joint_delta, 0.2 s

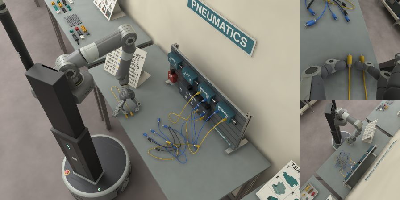R joints 40 69 13 122 112 -68 113, 228 -284 10, -53 -50 -68, -77 62 14, 22, tips 0 -23 157, 30 125 157, 0 22 160, -30 125 157. Torso joints 954. Base. Camera -719 -960 1515, 57 31 -76, 46 -89 -2

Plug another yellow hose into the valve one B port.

R501503501497499502497499t500502501i500500500m500498500r500500500 B500500500
